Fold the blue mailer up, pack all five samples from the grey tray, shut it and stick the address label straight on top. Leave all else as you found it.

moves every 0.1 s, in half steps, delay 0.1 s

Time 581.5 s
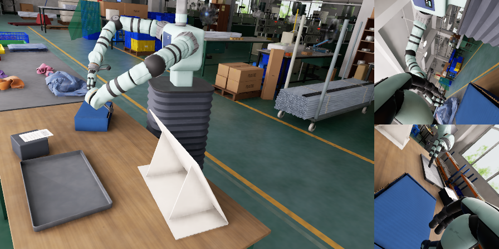C524 R376627631500599483496483402020t513523604i518555605m504556605e393540712 L404623572464574557490557419075t513504605i518417605m503417605e474562530

Re497502502 Le506516485
Re498502501 Le505516488
Re497504499 Le503516489
Re497504499 Le503516489
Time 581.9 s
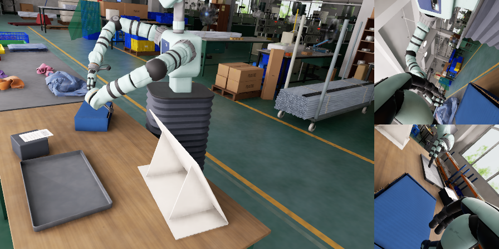C524 R376627630500599483496483402020t513523604i518555605m504556605e392540713 L404623572464574557490557419075t513504605i518417605m503417605e476565526

Re499506498 Le503518489
R501496502e499504498 Le502518492
Re499504498 Le502516495
Re499504498 L502498503e500514496
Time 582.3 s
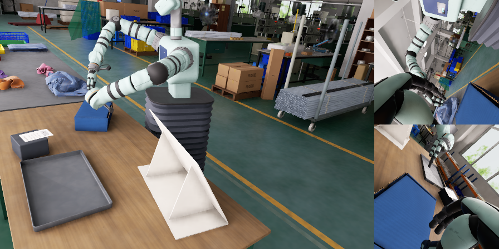C524 R376627630500599483496483402020t513523604i518555605m504556605e392541713 L404623572464574557490557419075t513504605i518417605m503417605e478568524

R501500502e499506498 Le498512497
Re498506497 Le496510497
L501498502
hold
